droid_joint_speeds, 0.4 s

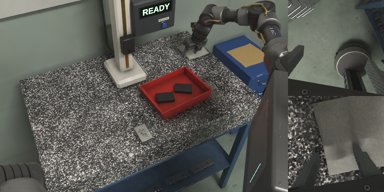R joints 86 82 -105 72 -55 -6 -54, 439 -757 19, 25 -23 -94, -70 -71 -2, 59. L joints 132 34 -135 85 -75 35 131, 564 386 267, 0 0 -100, 0 -100 0, 110. Torso joints 767. Camera 273 468 940, 23 -65 -72, -95 -32 -1

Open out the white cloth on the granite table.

[-0.01, 0.03, 0.00, -0.02, 0.01, 0.01, -0.05, 0.71, 0.00, 0.00, 0.00, 0.00, 0.00, 0.00, 0.00, 0.00, 0.000]
